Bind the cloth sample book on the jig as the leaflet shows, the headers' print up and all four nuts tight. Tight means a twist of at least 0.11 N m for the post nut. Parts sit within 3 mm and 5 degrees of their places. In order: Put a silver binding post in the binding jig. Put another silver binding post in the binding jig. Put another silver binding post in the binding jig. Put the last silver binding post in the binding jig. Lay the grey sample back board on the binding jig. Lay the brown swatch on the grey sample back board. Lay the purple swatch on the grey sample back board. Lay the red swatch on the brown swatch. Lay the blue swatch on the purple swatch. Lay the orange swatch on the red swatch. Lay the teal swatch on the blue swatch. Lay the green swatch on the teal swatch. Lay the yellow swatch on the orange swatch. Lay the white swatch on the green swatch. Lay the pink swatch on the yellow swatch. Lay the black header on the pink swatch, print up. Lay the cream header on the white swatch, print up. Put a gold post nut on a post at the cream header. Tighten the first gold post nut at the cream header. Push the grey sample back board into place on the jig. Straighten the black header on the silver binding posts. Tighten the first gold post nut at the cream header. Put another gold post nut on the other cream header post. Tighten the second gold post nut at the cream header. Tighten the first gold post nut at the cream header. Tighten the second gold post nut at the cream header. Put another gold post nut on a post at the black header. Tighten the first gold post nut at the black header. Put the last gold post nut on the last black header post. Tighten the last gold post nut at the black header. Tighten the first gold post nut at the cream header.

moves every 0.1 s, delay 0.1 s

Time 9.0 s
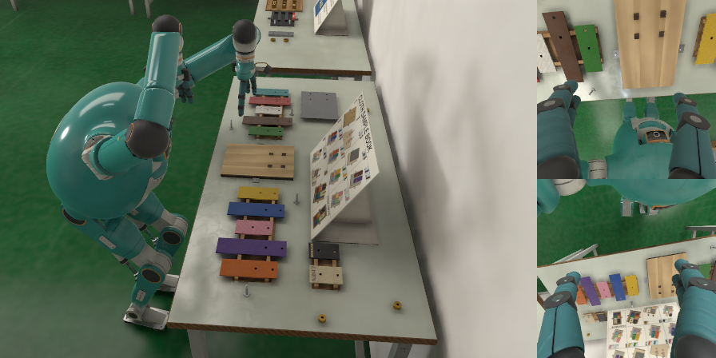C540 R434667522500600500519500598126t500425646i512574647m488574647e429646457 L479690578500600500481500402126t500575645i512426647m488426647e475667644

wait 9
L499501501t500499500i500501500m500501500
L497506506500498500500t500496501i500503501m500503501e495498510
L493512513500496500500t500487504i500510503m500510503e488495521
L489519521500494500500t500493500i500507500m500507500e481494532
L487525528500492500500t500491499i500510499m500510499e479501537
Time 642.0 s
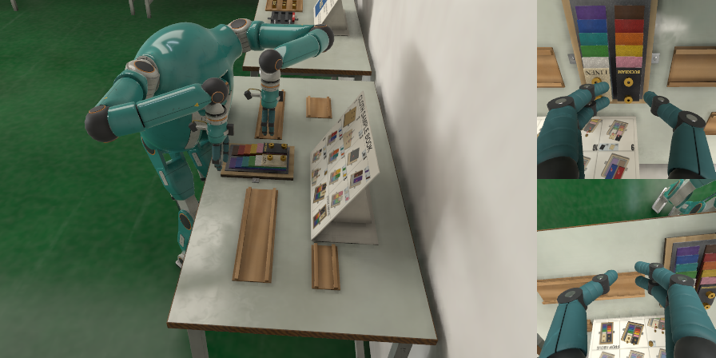C540 R462705513501600500511500599023t500479645i512519646m488520647e390661494 L499709566500600500509500600045t500532645i512469647m488469646e543656627

L500510483500483500500i500503500m500503500e494501489
L500511484500484500500i500502500m500502500
L499511483499484500500t500494499i500505499m500505499
L499513484499483500500t500495500i500505500m500505500
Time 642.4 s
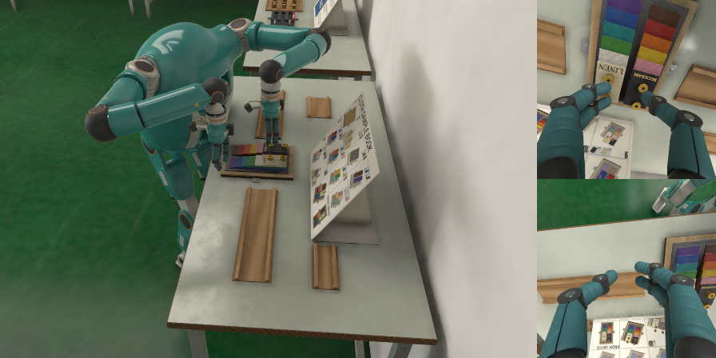C540 R462705513501600500511500599023t500479645i512519646m488520647e390661494 L499714558500600501483499599041t500529645i512471647m488471647e540657621

L500513485500483500500
L501515487500483500500t500496501i500504501m500504501
L500517491499483500500t500499500i500501500m500501500
L499517495499485500500t500496499i500503499m500503499
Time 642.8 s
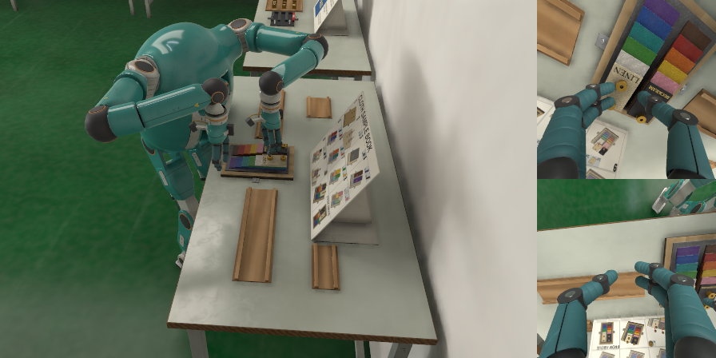C540 R462705513501600500511500599023t500479645i512519646m488520647e390661494 L499720552499600500458499591030t500523645i512476647m488476647e537660616

L499511497500491500500t500499500i500502500m500503500
L500504499t500496499i500503499m500503499
Lt500493498i500505499m500505499
Lt500501500i500501500m500500501
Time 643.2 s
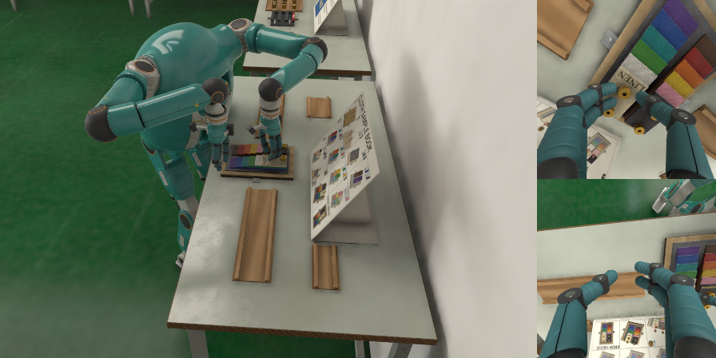C540 R462705513501600500511500599023t500479645i512519646m488520647e390661494 L498724551499600500448499585024t500520645i512479646m488479646e536663615

Lt500503501i500499501m500499501
hold
hold
L500501500
L501503500
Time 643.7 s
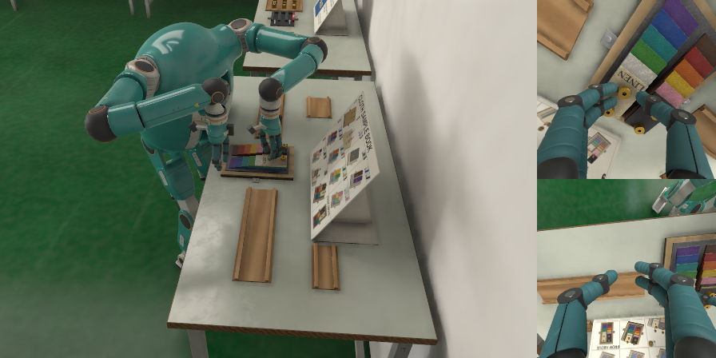C540 R462705513501600500511500599023t500479645i512519646m488520647e390661494 L498724551499600500448500586025t500522645i512479647m488479647e537663615

L501505500
L501506500
L501505500
L501503500
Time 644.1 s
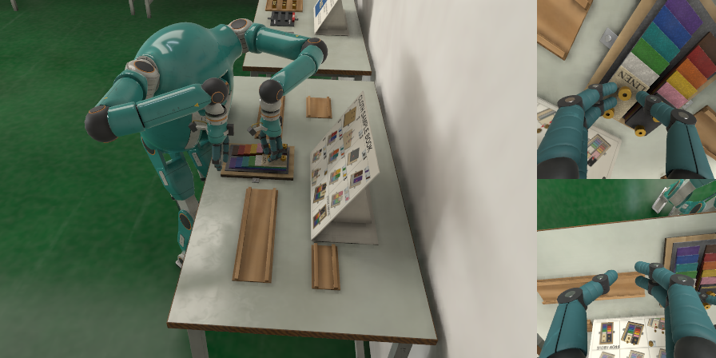C540 R462705513501600500511500599023t500479645i512519646m488520647e390661494 L499726551500600500448500586026t500522645i512479647m488479647e537664615

hold
hold
hold
L500501501
Lt500496500i500504500m500505500
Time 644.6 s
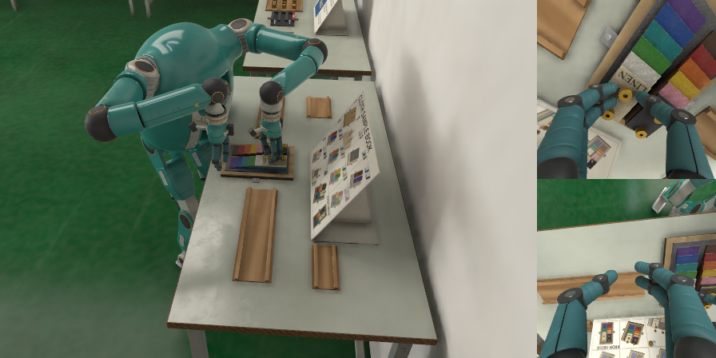C540 R462705513501600500511500599023t500479645i512519646m488520647e390661494 L499727551499600500448500586026t500522645i512479647m488479647e537665615

L500501500i500505500
Lt500496500i500505500m500505500
Lt500496500i500505500m500506500
Lt500496500i500505500
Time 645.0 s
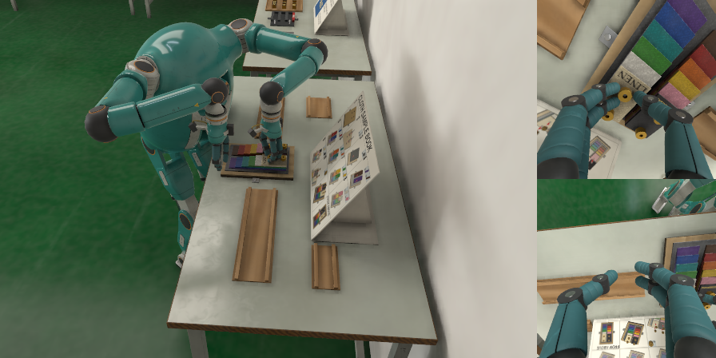C540 R462705513501600500511500599023t500479645i512519646m488520647e390661494 L499727551499600500448500586017t500518645i512484647m488484647e537665616

Lt500499499i500502499m500502499
Lt500491496i500508497m500507497
Lt500483492i500513494m500512494
Lt500480490i500516493m500515493
Lt500481491i500516493m500513495
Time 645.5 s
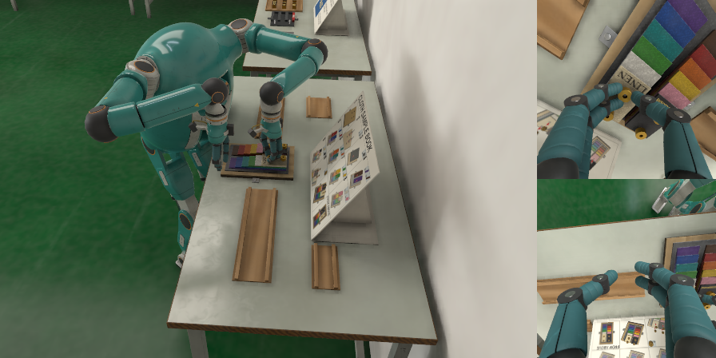C540 R462705513501600500511500599023t500479645i512519646m488520647e390661494 L499727551499600500448500586009t500514644i512486646m488490645e537665616

Li500517493
Lm500511496
Lt500484493i500515494m500509497
Lt500487495i500512495m500506498
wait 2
L500500500500508500500
L500500500500515500500
L500500500500518500500
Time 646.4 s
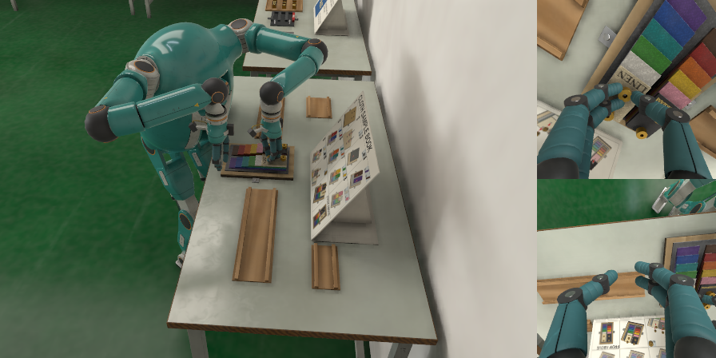C540 R462705513501600500511500599023t500479645i512519646m488520647e390661494 L499727551500600500452500588009t500514645i512486646m488490645e537665616

L500500500500517500500t500486493i500514494
L500499500500511500500t500484493i500516494m500507497
Lt500483491i500518492m500508496
Lt500482491i500519492m500508496
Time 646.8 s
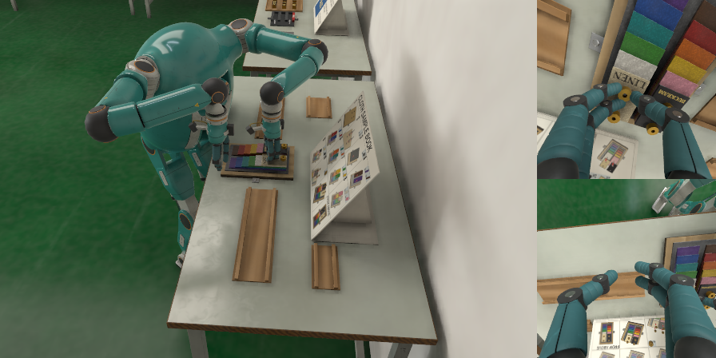C540 R462705513501600500511500599023t500479645i512519646m488520647e390661494 L500727551500600500473500596007t500513644i512485646m488492645e537665616

Lt500481491i500521491m500509496
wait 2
L499500499500507500500
L499500499500514500500
L498500499500516500500
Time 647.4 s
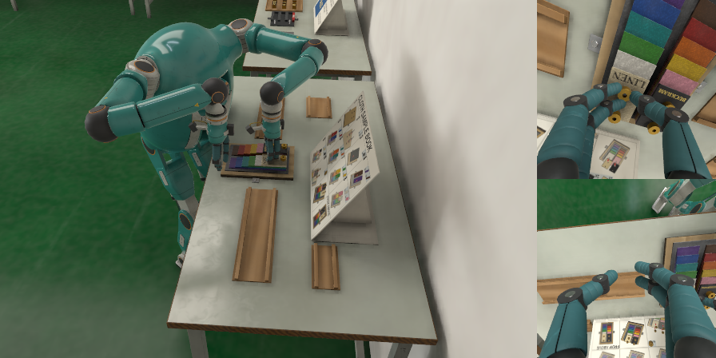C540 R462705513501600500511500599023t500479645i512519646m488520647e390661494 L500727551500600500478500597006t500512644i512486646m488493645e537665616

L498500499500515500500m500507497
L498499499500510500500
Li500521491m500505498
hold
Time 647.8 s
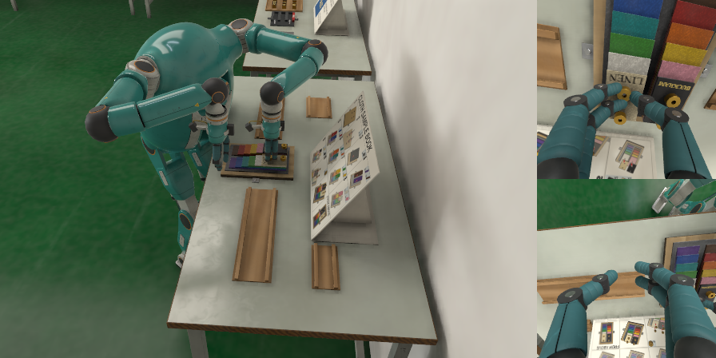C540 R462705513501600500511500599023t500479645i512519646m488520647e390661494 L500727551500600500497500600005t500512644i512486646m488494644e537666616

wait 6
Lt500481490i500522490m500504498
Lt500484492i500517493m500501500
L499499499t500486494i500516494m500499501
Lt500492497i500509497
Lt500499500i500501500m500501500
L499499499t500501500i500499500m500499499
Lt500502499i500498499m500497499
Lt500503499i500497499m500496499
Lt500505500i500495500m500490501
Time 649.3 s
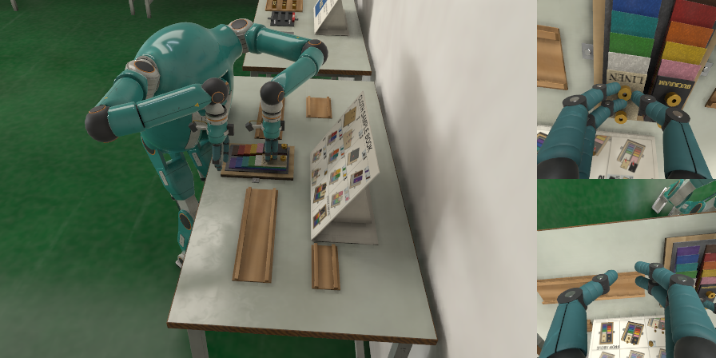C540 R462705513501600500511500599023t500479645i512519646m488520647e390661494 L500727551500600500498500600010t500515645i512483647m488493645e537665616

Lt500506501m500488502
Lt500504501i500498500m500487502
Lm500493501
Li500501500m500498500
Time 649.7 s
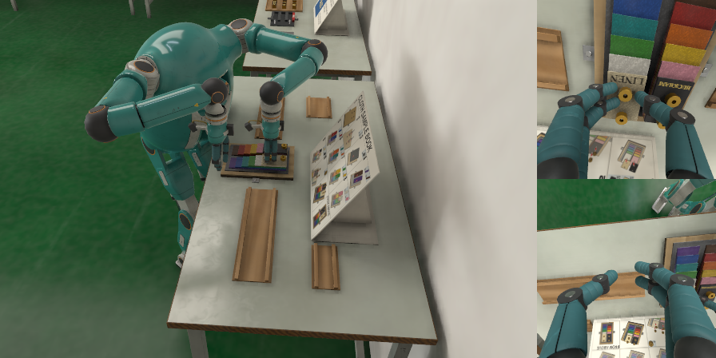C540 R462705513501600500511500599023t500479645i512519646m488520647e390661494 L499727551500600500498500600023t500521645i512479647m488482646e537665615

Lm500501500
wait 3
L500497500
L500493500
L500489500
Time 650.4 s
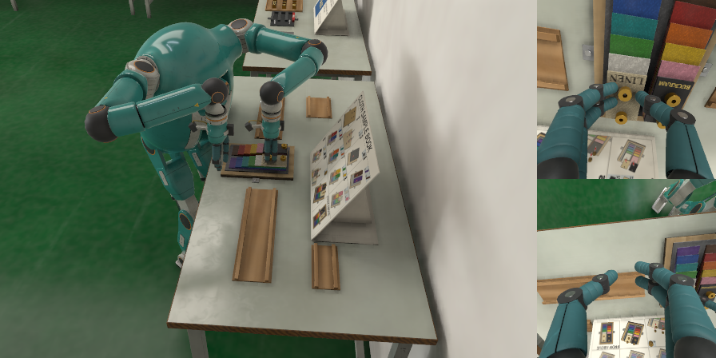C540 R462705513501600500511500599023t500479645i512519646m488520647e390661494 L500726551500600500498500600024t500521645i512480647m488480646e537665616

L500485501t500505500i500495500m500496500
L500480502t500506500i500494500m500494500
L500476504t500504500i500496500m500496500
L499474507t500510500i500490500m500490500
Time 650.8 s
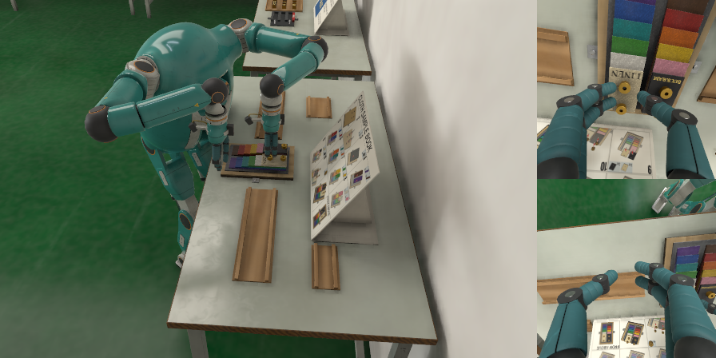C540 R462705513501600500511500599023t500479645i512519646m488520647e390661494 L500720551500600500498500600030t500524645i512477647m488477646e537662616

L499473511t500504500i500496500m500496500e502482508
L498472514t500511500i500489500m500489500e503481510
L496474516t500503500i500496500m500496500
L496481515t500510500i500489500m500489500
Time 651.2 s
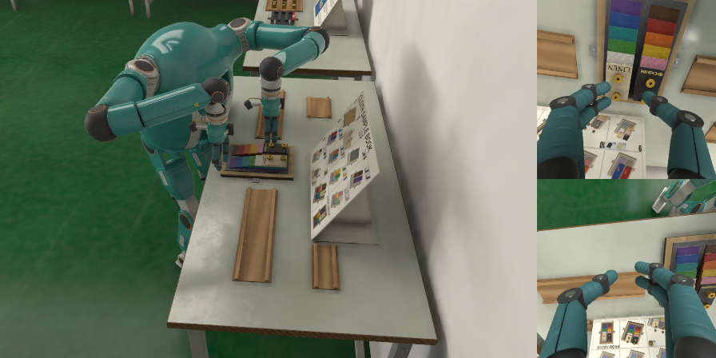C540 R462705513501600500511500599023t500479645i512519646m488520647e390661494 L499707556500600500498500600045t500532645i512470647m488470646e538654620

L498486512t500503500i500496500m500496500
L499493507t500511500i500489500m500489500
Lt500516500i500484500m500484500
Lt500523500i500477500m500477500
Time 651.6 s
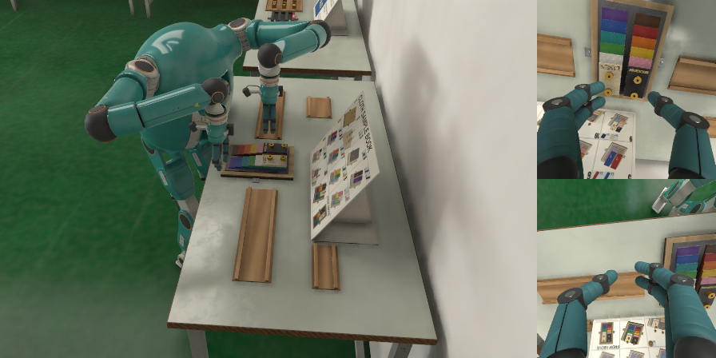C540 R462705513501600500511500599023t500479645i512519646m488520647e390661494 L498701561500600500498500600061t500540646i512461647m488461646e539651623

Lt500519500i500481500m500481500
hold
Li500495499
hold
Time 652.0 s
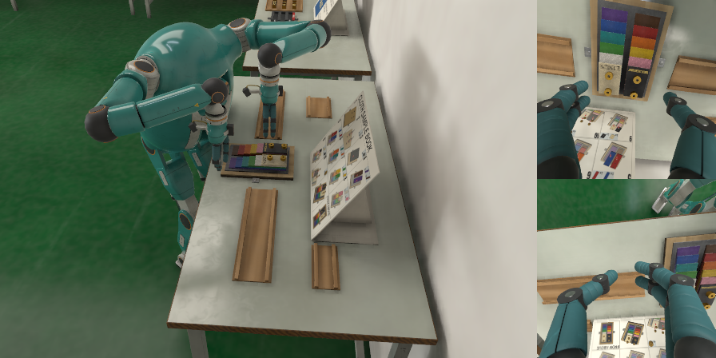C540 R462705513501600500511500599023t500479645i512519646m488520647e390661494 L498701561500600500498500600107t500563646i512439647m488439647e539651623

hold
hold
hold
hold
R500499500t500495500i500505500m500505500 L500499506t500501500i500499500m500499500
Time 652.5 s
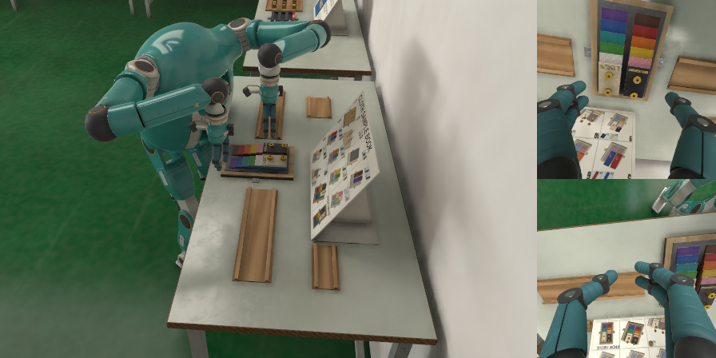C540 R462705513501600500511500599023t500479645i512519646m488520647e390661494 L498701561500600500498500600110t500564646i512437646m488437647e539651623

R500498500 L500498514t500503500i500497500m500497500
R499497500t500488500i500513500m500512500 L499496523
R499497500t500497500i500504500m500504500 L499494529t500503500i500497500m500496500
R499496500t500491500i500510500m500510500 L499493531t500502500i500498500
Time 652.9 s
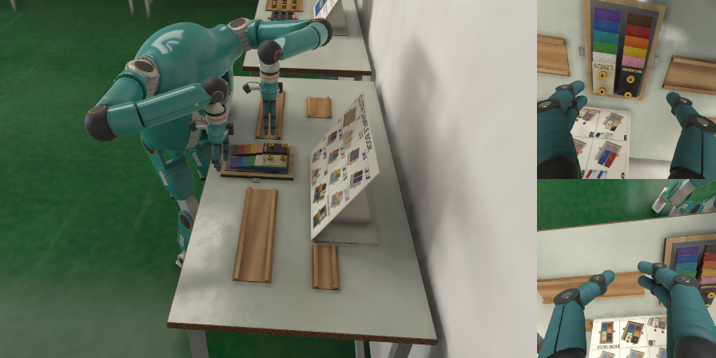C540 R462704513501600500511500599035t500473645i512525646m488525647e390661494 L498700567500600500498500600115t500566646i512434646m488435647e541650627

R498497500t500497500i500504500m500504500 L499493531t500503500i500497500m500497500
R498497500t500488500i500512500m500512500 L499493532m500498500
R498496500t500497500i500503500m500503500 L499494531t500503500i500497500m500497500e507493525
R498496500t500490500i500510500m500510500 L499494531t500503500e505492525
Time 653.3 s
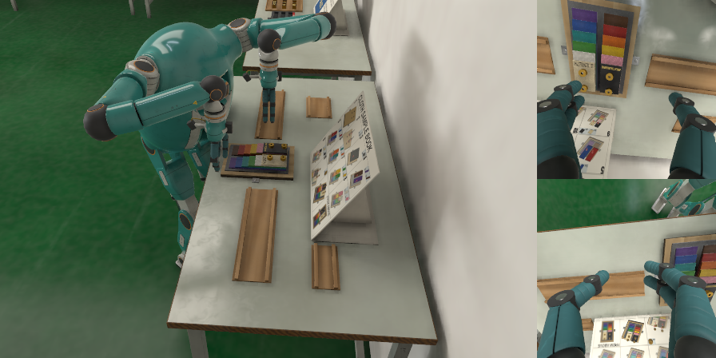C540 R461703513501600500511500599051t500466645i512533647m488533647e389660495 L497697581500600500498500600122t500570646i512431646m488431647e546648637

R498496500t500497500i500503500m500503500 L499495532t500503500i500497500m500497500
R499496500t500489500i500511500m500511500 L499495532t500503500
R499498500t500497500i500503500m500503500 L500496531i500497500m500497500
R499497500t500490500i500511500m500511500 L500495524
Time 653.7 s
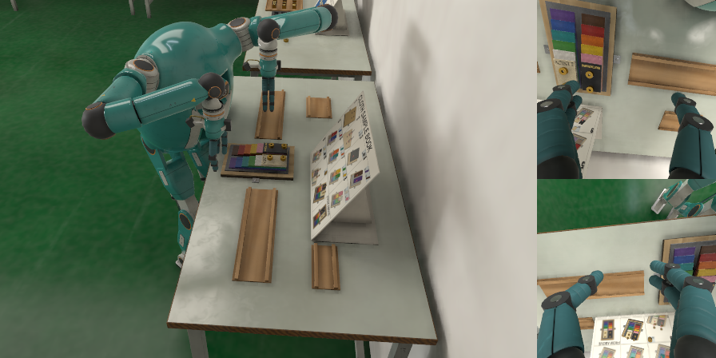C540 R460701513501600500511500599066t500458646i512541647m488541647e389659495 L497695595500600500498500600126t500574646i512428646m488428647e548646649

R498497500t500484500i500516500m500516500 L499497516m500499500
Rt500476500i500522500m500523500 L499499508
R500500500t500478500i500522499m500522499
Ri500516499m500515499
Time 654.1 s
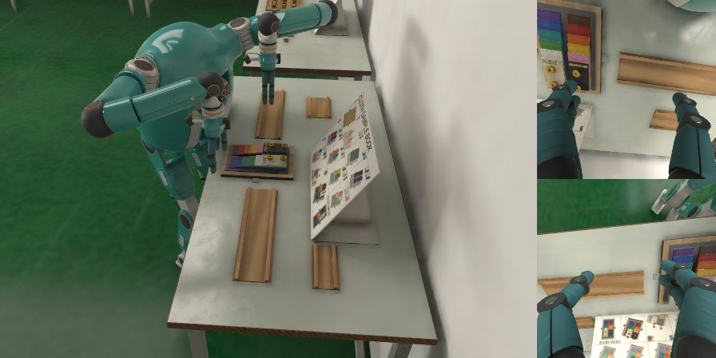C540 R460700513501600500511500599101t500440646i512558647m488558648e388658495 L497693603500600500498500600126t500575646i512425646m488426646e549645656

Rt500493499m500508499
Rt500496500
Rt500498500
hold
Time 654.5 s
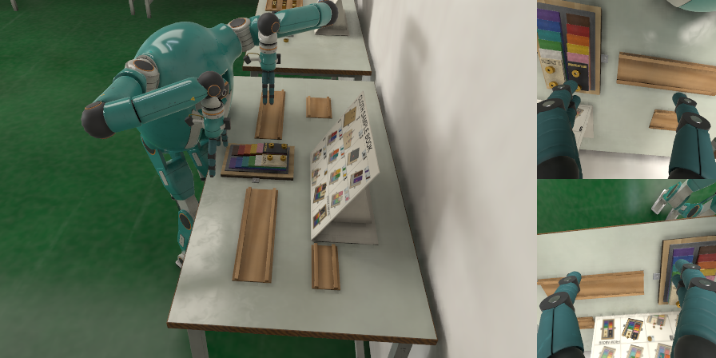C540 R460700513501600500511500599126t500425645i512574646m488574646e389658495 L497694603500600500498500600126t500575646i512426646m488426647e549645656

hold
hold
hold
hold
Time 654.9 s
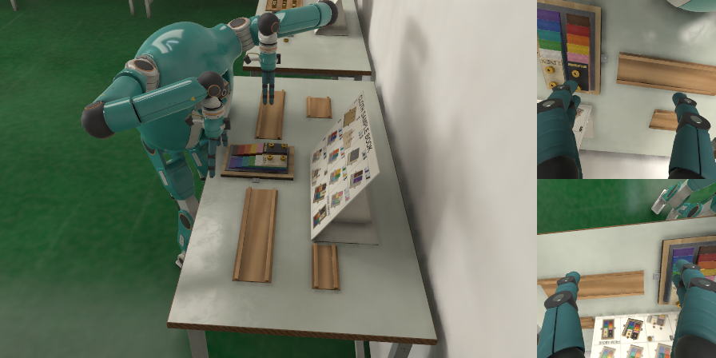C540 R460700513501600500511500599126t500425646i512574646m488574646e389658495 L497694603500600500498500600126t500575646i512426646m488426647e549645656

hold
hold
hold
hold
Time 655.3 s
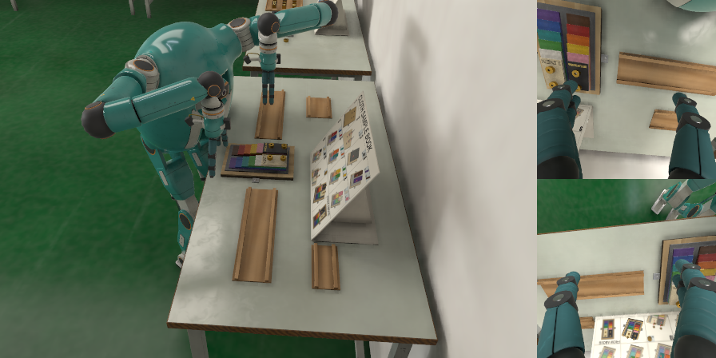C540 R460700513501600500511500599126t500425646i512574646m488574646e389658495 L497693603500600500498500600126t500575646i512426646m488426647e549645656

done
